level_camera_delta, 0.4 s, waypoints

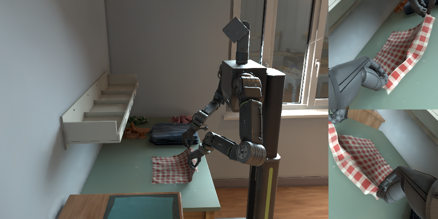R 129 785 1657, 0 100 0, -94 0 -35, 0, tips 13 28 104, 17 39 104, 3 37 105, -10 38 102, -23 40 92. L 147 785 1404, 0 100 0, 94 0 -33, 0, tips 13 -38 102, 17 -46 104, 3 -45 105, -10 -43 102, -23 -44 92. Base. Camera 867, -1 31 95, 100 2 0

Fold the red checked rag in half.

R467476499500502500501t501512496i499493497m500497498r500501500l501501500 L463475498499499501501t501495498i500505498m500501500r500500500l500500500 B500500500
